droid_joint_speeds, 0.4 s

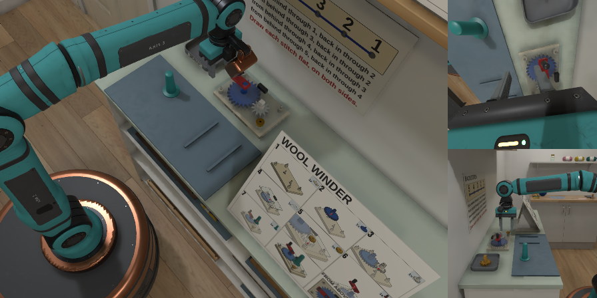R joints -20 0 97 0 83 84, 626 203 138, 0 0 -100, 90 43 0, 48. Base. Camera 410 -445 1001, 16 41 -90, 96 -28 4

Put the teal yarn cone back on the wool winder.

[-0.33, -0.32, 0.32, 0.01, -0.01, 0.28, 0.56, 0.000, 0.000, 0.000]
